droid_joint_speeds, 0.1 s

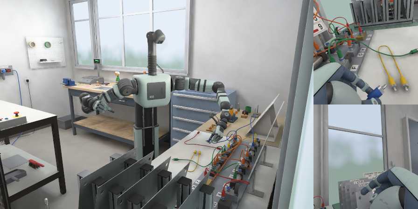R joints 148 125 59 121 39 -10 -53, 447 -388 318, 56 72 -41, 81 -38 46, 17, tips 12 19 105, 13 60 105, 5 37 62, -8 34 55. L joints 85 60 68 90 19 -22 -61, 515 202 66, -24 -57 -79, -92 38 0, 3, tips 15 -27 104, 13 -49 106, 5 -38 53, -8 -35 47. Torso joints 788. Base. Camera 1555 -588 632, -90 37 -25, 38 92 -1

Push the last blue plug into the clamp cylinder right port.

[0.00, 0.00, 0.00, 0.00, 0.00, 0.00, 0.00, 0.79, 0.000, 0.000, 0.000, 0.000, 0.000, 0.000, 0.000, 0.000, 0.000, 0.000, 0.000, 0.000, 0.48, 0.16, -0.03, 0.36, 0.36, 0.20, -0.08, 1.00, 0.000, 0.000, 0.000, -0.002, 0.002, -0.010, 0.000, 0.000, 0.000, 0.000, 0.000, 0.000, 0.000, 0.000, 0.000, 0.00]
